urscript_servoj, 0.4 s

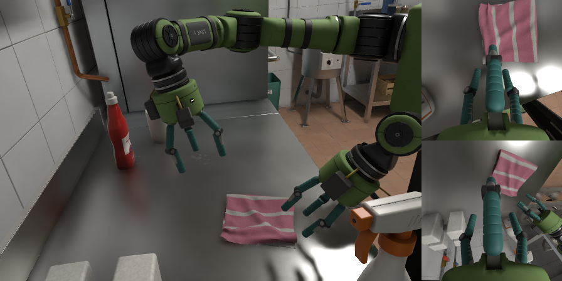R joints 102 56 -97 66 -70 99 -73, 512 -375 167, -11 23 -97, -99 8 13, 82. L joints 83 6 -96 96 63 -52 63, 447 -185 66, 24 -54 -80, -62 -72 30, 53. Torso joints 717. Camera 888 3 476, -65 -60 -46, -65 76 -7
servoj([1.7775, 0.9790, -1.6944, 1.1549, -1.2300, 1.7217, -1.2694]) # right
rq_move(50) # right
servoj([1.4420, 0.1028, -1.6796, 1.6832, 1.0979, -0.9020, 1.1032]) # left
rq_move(122) # left
set_torso([0.717])

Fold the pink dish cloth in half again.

servoj([1.7704, 0.9807, -1.6959, 1.1575, -1.2304, 1.7135, -1.2707]) # right
servoj([1.3222, 0.0269, -1.6891, 1.5172, 0.9038, -0.7021, 1.1173]) # left
rq_move(141) # left
set_torso([0.721])
